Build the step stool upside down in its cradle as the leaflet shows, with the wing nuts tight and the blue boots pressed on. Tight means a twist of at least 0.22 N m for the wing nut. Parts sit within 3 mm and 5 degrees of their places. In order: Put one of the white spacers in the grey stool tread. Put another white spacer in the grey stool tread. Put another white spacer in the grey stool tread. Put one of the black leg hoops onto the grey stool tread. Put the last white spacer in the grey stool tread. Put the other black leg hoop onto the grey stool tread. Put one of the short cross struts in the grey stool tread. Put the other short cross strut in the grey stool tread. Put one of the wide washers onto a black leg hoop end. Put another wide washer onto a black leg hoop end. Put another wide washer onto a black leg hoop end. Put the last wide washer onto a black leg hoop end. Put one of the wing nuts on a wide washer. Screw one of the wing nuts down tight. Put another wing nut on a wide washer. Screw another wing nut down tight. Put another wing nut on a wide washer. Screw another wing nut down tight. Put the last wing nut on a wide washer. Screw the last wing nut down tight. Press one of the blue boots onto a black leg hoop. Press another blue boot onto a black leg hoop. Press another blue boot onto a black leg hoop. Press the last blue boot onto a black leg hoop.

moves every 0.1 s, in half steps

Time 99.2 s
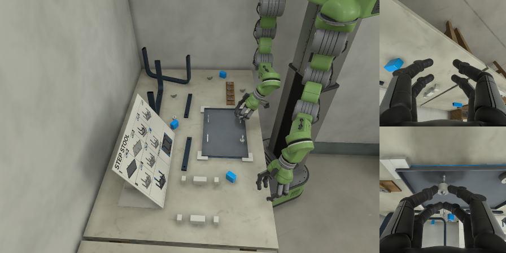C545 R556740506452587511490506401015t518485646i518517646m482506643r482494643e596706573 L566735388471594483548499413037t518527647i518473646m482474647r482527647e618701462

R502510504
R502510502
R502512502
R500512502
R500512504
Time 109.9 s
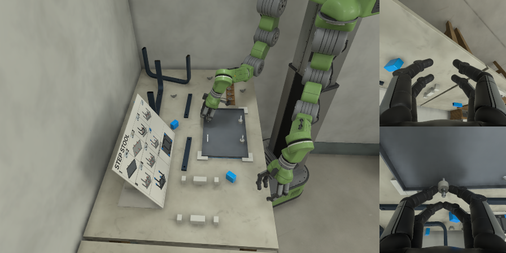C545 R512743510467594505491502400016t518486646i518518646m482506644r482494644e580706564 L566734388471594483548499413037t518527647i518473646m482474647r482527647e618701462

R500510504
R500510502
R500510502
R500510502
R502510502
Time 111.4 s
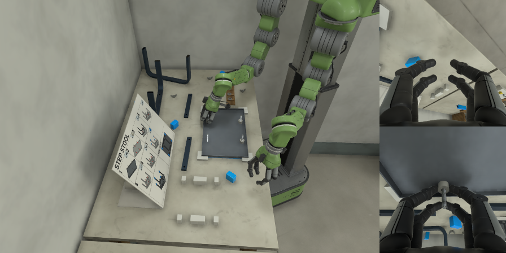C545 R512748510468594505491502400020t518484647i518520647m482508644r482493644e581707565 L557729404479596485553498415028t518522646i518478645m482479646r482521646e616700468

R496462500500492500500t500498500i500502500m500502500r500498500 L449474590507492489500
R488452497500476496500t500495500i500505500m500508501r500492501 L451472592507492489500
R479454494499458492500t500490500i500510500m500516502r500484502 L453470594507492491500
R471464490501446490500t500485500i500515500m500521502r500479502 L455472594507492491500r500501500
R465476493501438490500t500486500i500514500m500520502r500480502 L457474594507492491500
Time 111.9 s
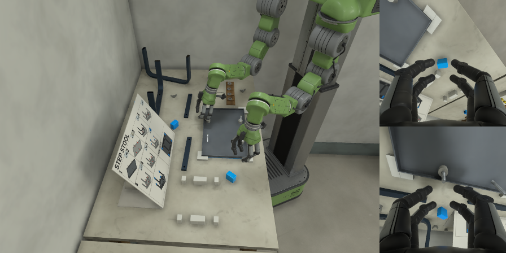C545 R506738507473596496524503403046t518470647i518532647m482526646r482475646e576704563 L545722428488599488559498419031t518523646i518476646m482476646r482524647e611694475

R465486493503436490500i500508500r500486501 L457472594507492493500
R469492494505436490500i500502500 L457472594507492493500
R474494496505436492500m500503500 L457472592506492494500
R476494496504440494500 L457472586506492496500
R482496497504454496500 L468478571506494498500
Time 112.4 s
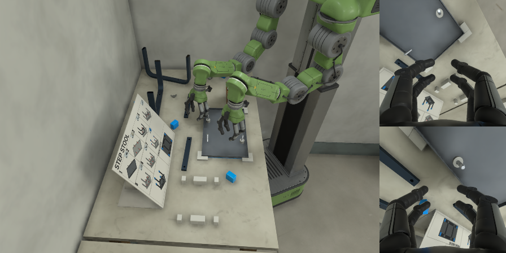C545 R498736505486598488572502431056t518464647i518536647m482536647r482465647e566698560 L533716452494600492565498424031t518523646i518476646m482476646r482524647e606684481

R486496499504466498500 L480484552504496498500
R494496500502480498500 L492490531
R498496500502490500500e494498498 L497494514e498486504
L500498506
R502498500500500500500
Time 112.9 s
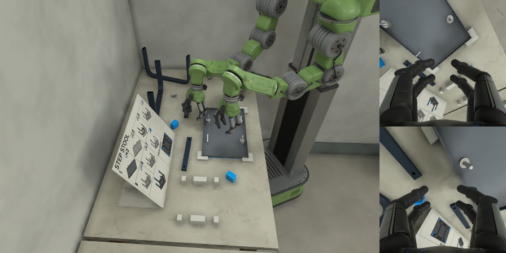C545 R497736504489599488581503442056t518464647i518536647m482536647r482465647e563696558 L531714457495600493566498425031t518523646i518476646m482476646r482524647e605680483

hold
hold
R500500502 B501500499
B505503492
B512507478
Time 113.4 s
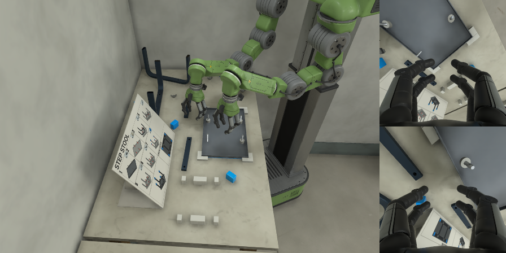C545 R495736506489599488580502440056t518464647i518536647m482536647r482465647e562696558 L529714458495600493565498424031t518523646i518476646m482476646r482524647e604680483

B521511462
B530515448
B536518438
B540520431
B541520428
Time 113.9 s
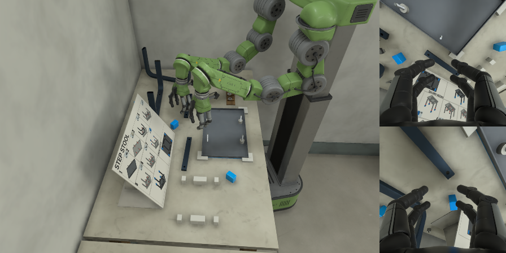C545 R475736522487599491565502424056t518464647i518536647m482536647r482465647e553696559 L498714468494600495547498412031t518523646i518476646m482476646r482524647e579680477

B541520429
B537518435
B532516444
B525512456
B517509470
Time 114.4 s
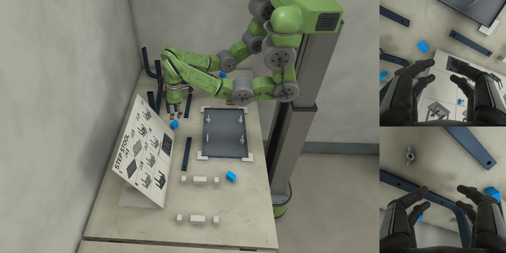C545 R460736542485599494548502413056t518464647i518536647m482536647r482465647e544696562 L472714484493600496528498404031t518523646i518476646m482476646r482524647e551680476

B507504487
hold
hold
R494498504502482498500 B500500500
R478506506504464496500
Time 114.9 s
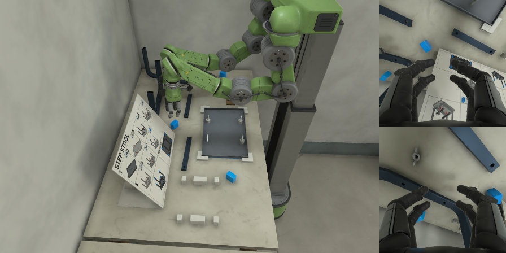C545 R459736543486599494555502416056t518464647i518536647m482536647r482465647e542695563 L472714485492600496527498404031t518523646i518476646m482476646r482524647e548680477

R466508505506448494500
R464506501507436491500
R468502501509432493500
R472500502510432495500
R474500504510434497500
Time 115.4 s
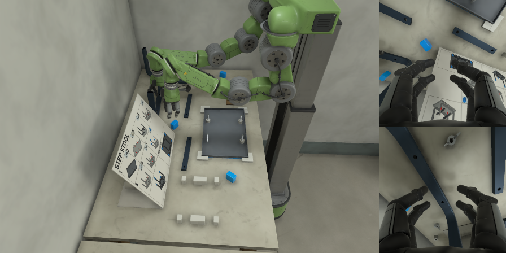C545 R450738543497600496592502461056t518464647i518536647m482536647r482465647e529685561 L471714485493600496527498404031t518523646i518476646m482476646r482524647e548680477

R472502504510436499500
R476504504508448499500
R482502501506464500500
R490500501504480502500
R496500500502490502500
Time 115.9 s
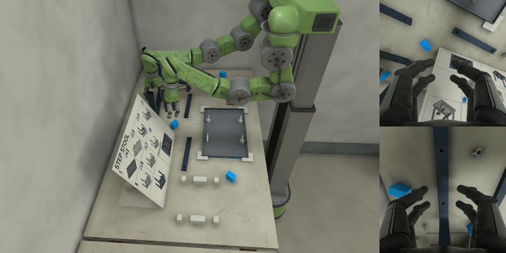C545 R444739543498600501600502496056t518464647i518536647m482536647r482465647e522678559 L470714485493600496527498404031t518523646i518476646m482476646r482524647e548680477

hold
hold
hold
hold
R503514512
